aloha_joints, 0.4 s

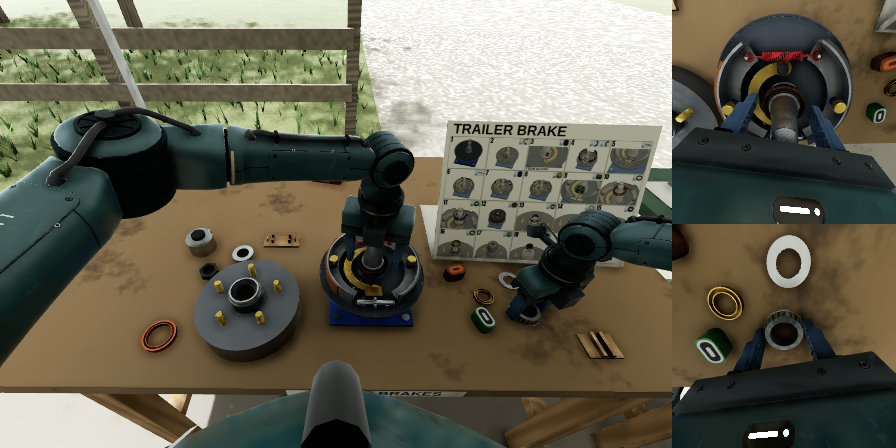R joints 88 67 -117 100 83 -62 21, 414 -371 814, 0 0 -100, 26 -97 0, 53. L joints 90 0 -102 73 94 -78 58, 465 -68 909, 0 0 -100, -26 -97 0, 72. Torso joints 406. Base. Head 0 44. Camera 111 0 1338, 72 0 -70, 0 -100 0
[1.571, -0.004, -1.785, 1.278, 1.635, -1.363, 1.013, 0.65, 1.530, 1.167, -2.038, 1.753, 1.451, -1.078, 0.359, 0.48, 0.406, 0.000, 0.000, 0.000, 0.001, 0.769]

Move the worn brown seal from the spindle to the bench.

[1.572, -0.003, -1.786, 1.279, 1.634, -1.362, 1.014, 0.44, 1.527, 1.166, -2.037, 1.751, 1.450, -1.076, 0.373, 0.61, 0.406, 0.000, 0.000, 0.000, 0.001, 0.769]
